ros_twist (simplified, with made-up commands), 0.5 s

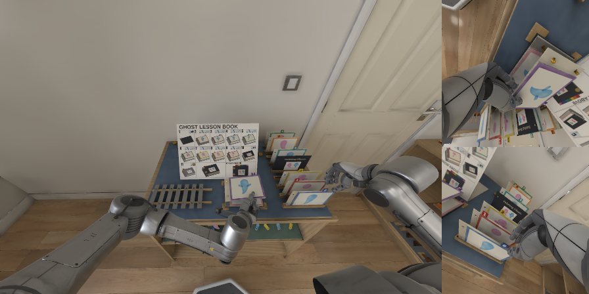R 373 -518 976, 0 1 -100, 98 -19 0, 18, tips 16 34 134, 25 67 136, 7 68 136, -11 69 131. L 448 -232 867, 78 -63 2, 11 16 98, 0, tips 17 -41 134, 27 -57 135, 6 -58 135, -11 -47 60. Base. Head -12 41. Camera 135 -21 1476, 73 -15 -66, -20 -98 0

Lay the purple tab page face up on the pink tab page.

right_twist: {linear: {x: 0.000, y: 0.000, z: 0.000}, angular: {x: 0.00, y: 0.00, z: 0.00}}
right_gripper: {position: 0.018}
right_thumb: {thumb_x: 0.000, thumb_y: 0.000, thumb_z: 0.000}
right_index: {index_x: 0.000, index_y: 0.000, index_z: 0.000}
right_middle: {middle_x: 0.000, middle_y: 0.000, middle_z: 0.000}
right_ring: {ring_x: 0.000, ring_y: 0.000, ring_z: 0.000}
left_twist: {linear: {x: 0.001, y: 0.004, z: -0.012}, angular: {x: -0.11, y: 0.02, z: 0.00}}
left_gripper: {position: 0.000}
left_thumb: {thumb_x: 0.000, thumb_y: 0.000, thumb_z: 0.000}
left_index: {index_x: 0.000, index_y: 0.000, index_z: 0.000}
left_middle: {middle_x: 0.000, middle_y: 0.000, middle_z: 0.000}
left_ring: {ring_x: 0.000, ring_y: 0.000, ring_z: 0.000}
cmd_vel: {linear: {x: 0.000, y: 0.000}, angular: {z: 0.000}}
head: {pan: 0.00, tilt: 0.00}
